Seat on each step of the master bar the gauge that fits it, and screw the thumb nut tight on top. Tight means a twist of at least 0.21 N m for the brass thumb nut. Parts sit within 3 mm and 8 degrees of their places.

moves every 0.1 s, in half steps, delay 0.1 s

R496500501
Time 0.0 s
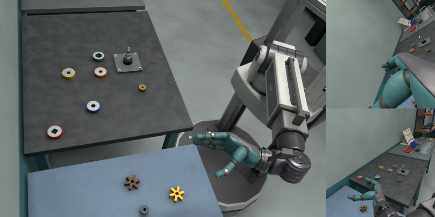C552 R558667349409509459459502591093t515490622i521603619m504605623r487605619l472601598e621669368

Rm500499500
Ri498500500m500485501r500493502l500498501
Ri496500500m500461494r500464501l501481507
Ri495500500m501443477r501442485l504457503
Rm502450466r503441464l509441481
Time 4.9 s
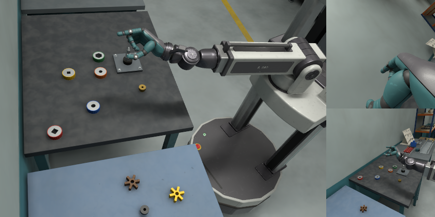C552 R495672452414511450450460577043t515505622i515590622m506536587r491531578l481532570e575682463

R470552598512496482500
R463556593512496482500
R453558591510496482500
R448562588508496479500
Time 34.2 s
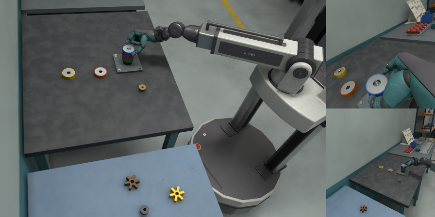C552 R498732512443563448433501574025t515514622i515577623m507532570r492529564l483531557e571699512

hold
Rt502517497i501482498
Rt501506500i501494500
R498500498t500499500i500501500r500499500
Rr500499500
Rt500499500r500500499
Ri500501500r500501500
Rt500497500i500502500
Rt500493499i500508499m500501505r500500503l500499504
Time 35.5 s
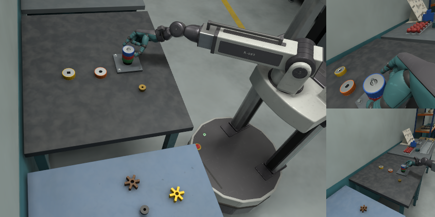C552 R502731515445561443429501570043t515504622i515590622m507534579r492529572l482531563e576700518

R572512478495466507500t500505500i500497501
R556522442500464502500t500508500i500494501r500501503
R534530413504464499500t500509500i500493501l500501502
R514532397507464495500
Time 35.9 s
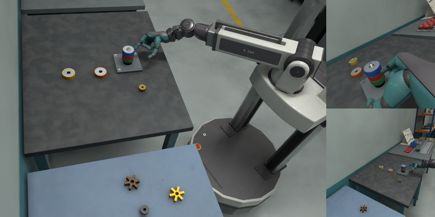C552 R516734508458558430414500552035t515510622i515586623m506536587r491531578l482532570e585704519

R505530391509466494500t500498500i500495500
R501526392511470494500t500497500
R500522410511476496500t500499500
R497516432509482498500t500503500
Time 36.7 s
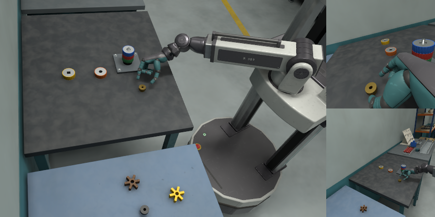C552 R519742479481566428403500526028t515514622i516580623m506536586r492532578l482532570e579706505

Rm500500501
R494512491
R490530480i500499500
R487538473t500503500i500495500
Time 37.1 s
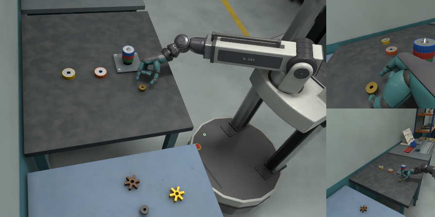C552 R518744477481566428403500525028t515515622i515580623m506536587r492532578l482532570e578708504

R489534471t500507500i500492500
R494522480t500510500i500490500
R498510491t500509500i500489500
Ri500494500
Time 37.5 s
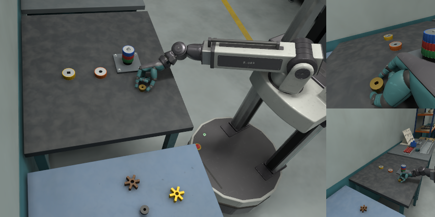C552 R517749474481566428403500526014t515523622i515569623m506536587r492532578l482532570e577712501

Rt500496500i501495500
Rt500505498i501493499m500500499r500499499
Rt501514495i502486497m500499496r500499496l501499497
Rt502523492i502481495m500498496l501499496
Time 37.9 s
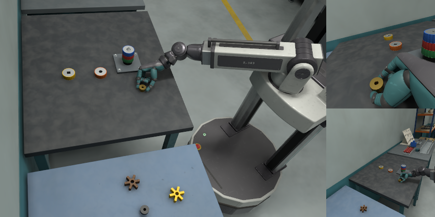C552 R517749474481566428403500526012t515524622i515566623m506536586r492531578l482532569e577712501

Rt503521493i503481495m501498496r500499496l502499496
Ri503480495m501498496r500499496l502499496
R495486505500502500500m500498496r500499496l501499496
R491466516500506500500m500499496r500499496l501499496
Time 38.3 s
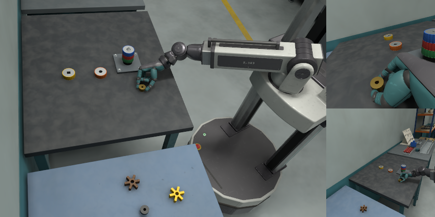C552 R516748474480566428403500526009t515525621i515566623m507533581r492530573l484530563e577711501

R483448535500510500500i503479494m500499496r500499496l501500497
R473438552500512500500t502520494m500499496r500499496l500500497
R467436565500514500500m500499496r500499496
R464438570500514500500i503480495m500499496r500499496l500500498
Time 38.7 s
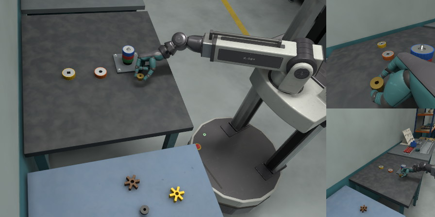C552 R511736484475566430406500534009t515525622i515565623m507532576r492529569l484530559e575702506

R463440572500514500500m500500496r500500496l500501499
R463444572500514500500
R462452576500514500500
R460464580500514500500m500501497r500500497l500500499
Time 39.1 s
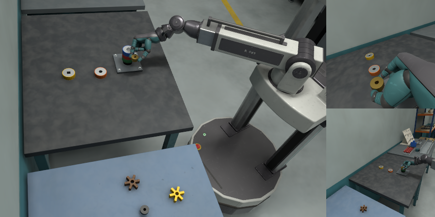C552 R503725500468566432410500543009t515525622i515566623m507532572r492529566l483531557e569692517

R464480568500514500500
R474492550500510502500
R484498527502506502500
hold
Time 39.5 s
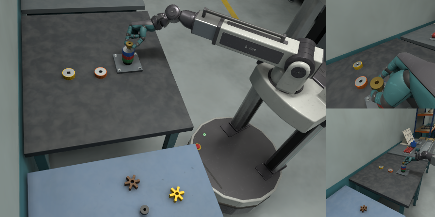C552 R497722512463566434413500549009t515525622i515566623m507533570r492528564l483531556e564690524

R498500500
hold
hold
R500504498
R500510498
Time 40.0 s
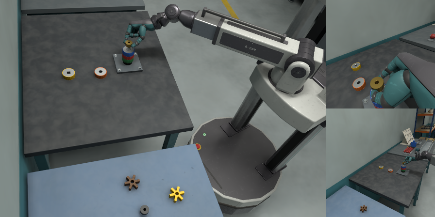C552 R497722512463566435413500549009t515525622i515566623m507533570r492528564l483531556e565690524

R500514498
R500514498
R498512498
R498512498
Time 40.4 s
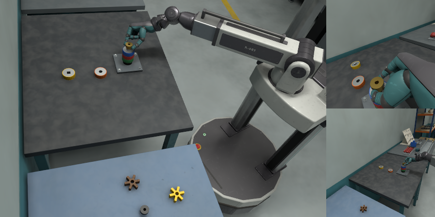C552 R498725512463566435413500549009t515525622i515566623m507533570r492528564l483531556e565693524

R498508498
hold
hold
R498502498511496496500t501513496i502486497
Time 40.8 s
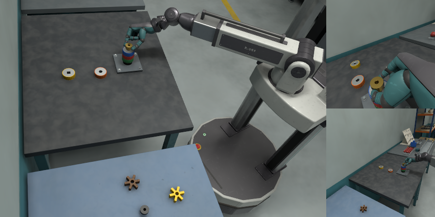C552 R498726512463566435413499549009t516525622i515566623m507533570r492528564l483531556e565694524

R497500495524490493500t500503499i500497499r500500499
R495498495531486488500t500499500i500501500r499500500
R495496493533486488500t499499500r499500500
R495496493535486489500t499499500r501500500
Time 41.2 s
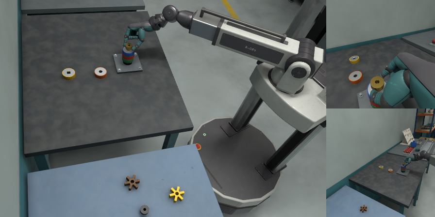C552 R498726512472580447409496542012t516523622i515568623m507533570r492528564l483531556e561688521

R495496493535484489500t499499500i500501500r501500500
R495496493533484486500t500496500i500503500
R495496493533486486500t499493500i500509500m500500505r499500503l500499504
R495496493535486489500m500501506r499502506l500500508
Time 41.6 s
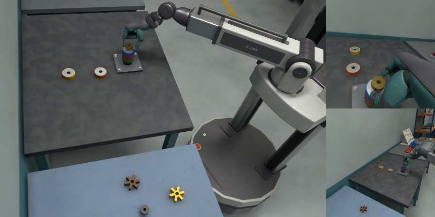C552 R497726511485593466405496530018t516520622i515572623m507533571r493528565l483530557e556682516

R495496493535486489500t500498500i500505500m500502511r499502508l500500506
R495496493533486488500t500501500m500501505r500501504l500502509
R495498493533486488500m499500507r500501503
R496500491531486488500m499501506r500501503
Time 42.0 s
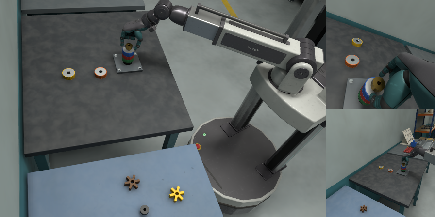C552 R497725511495599488402497519023t515518622i515577623m507534580r492530574l482531567e552678510

R495498493526480491500m500502506r499501503
R497500495515448495500m500501503r499501503l500501502
R501500496507410497500i500498500m500502502l500501503
R500500498500388500500t500504500i500494500r500500501
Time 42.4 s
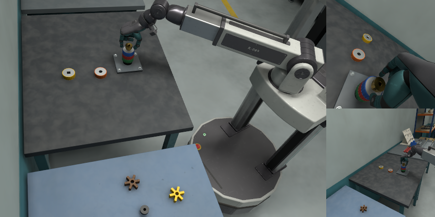C552 R497725510501600501402501483023t515518622i515577623m506535586r491532578l482532570e548676513

R498498498498392502500t500508500i500491500
R496498499498430502500t500510500i500490499
R498498498498472500500t500510500i500495500
Rt499497500i500497500
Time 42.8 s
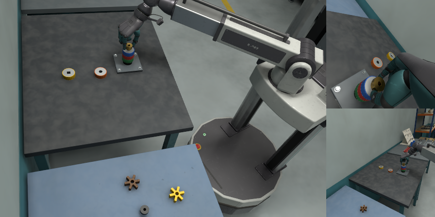C552 R497725510499600501423500436013t515524622i515568623m506537587r491532579l482532571e540676523

R498500498t500502499m500499499l501500500
R498502500498508500500t501507498i501492499m500498496r500499496l501500497
R498500500498546500500t501511497i501491498l502499496
R498500502498588498500m500498496r500499496l502499496
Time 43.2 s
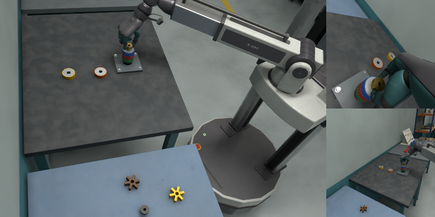C552 R497725510500600500416500446012t515524622i515567623m506535584r491531576l482532568e542676522

R498498500500612498500t501513497i501489498m500498496r500499496l502499496
R498498500500616500500t502514497i502487498m500498496r500499496l501499496
R498498500502616502500m500499496r500499496l501499496
R498498500504616501500m500499496r500499496l501499496
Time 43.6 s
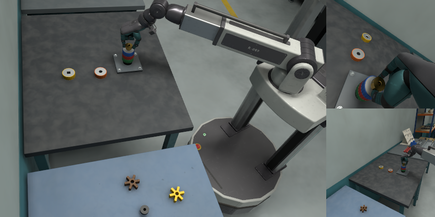C552 R497725511501600498403502524010t515525622i516566623m506533579r492530572l483530562e549676505

R498498500504616501500m500499496r500499496
R498498500502618500500m500499496r500499496l500500498
R498498500502618498500i501489498m501499496r500499496
R498496500502618498500t502511497i500492498m500500498
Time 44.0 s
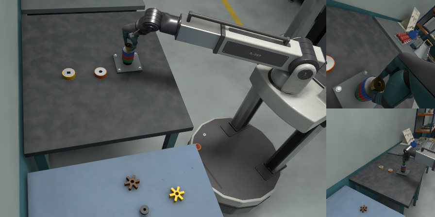C552 R497725511500600498452502588010t514524622i516565623m507532574r492528568l483530559e538676489

R498496498502616498500t501504499i500497499m500500501r500501500
R498498498503602496500t501500500i501501500m499500502r500501502
R498498498503524496500t501500500i500501500m500500502
R498498498502440498500t501500500i500501500r500500501
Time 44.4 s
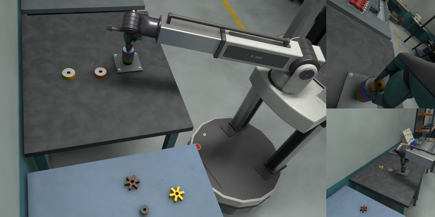C552 R497725511500600499508501600012t514522622i516567623m506532575r492529569l483530559e523676484

R500498498500394500500t501499500i500501500
R498500498500384500500t500497500i500503500
R498500498500384502500t500496500i500507500m500501503r500500503l500500503
R498500498500384502500m500501505l499501505
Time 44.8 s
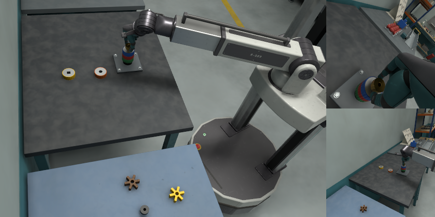C552 R497725511502600499435502576016t514520622i516570623m507532577r492529570l483530560e542676491

R498498498500382502500t501500500i500503500m500501505r499502506
R498498498499382504500t501505499i500493499m499504508r499502506l499502509
R498498498497384504500t501508499i500491499
R498500498498384502500t500506500i499494500
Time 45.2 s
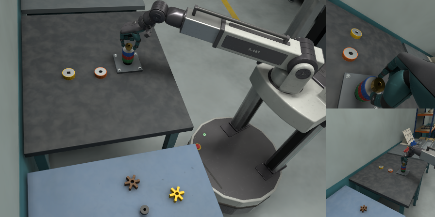C552 R497725511501600500400501504014t515523622i516568623m506536585r491531578l482531569e548676508

R498500498498382502500t500501500i500503500l500501502
R498498498496398501500t500503499i501498500r500500499
R498498500496476501500t500508498i501493499m501498497r500499496l501500498
R498500500498560500500t500512497i501489498m501498496l502499496
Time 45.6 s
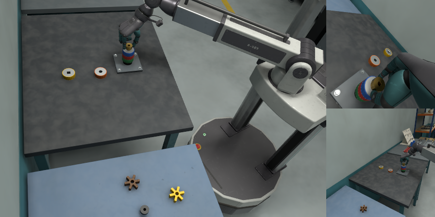C552 R497725511501600500414501448013t516524622i516567623m506536586r491531578l482532569e542676521

R500500498500604500500t500512497m500498496r500499496
R498498500500616500500t502513497i501488498m500498496r500499496l502499496
R498498500502618500500m500498496r500499496l501499496
R496498499502616500500t503512497m500499496r500499496l501499496
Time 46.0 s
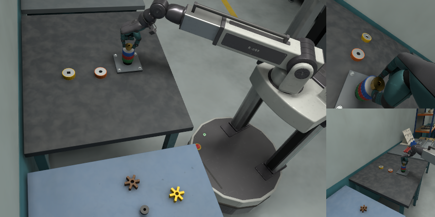C552 R497725511502600498403502524010t514525622i515566623m507533580r491530573l483530564e548676505

R498498500504616501500m500499496r500499496l501500496
R498498500504616501500i502490498m500499496r500499496
R498498498504618499500m500499496r500499496l500500498
R498498498502618498500t502510498i501493499l500500499
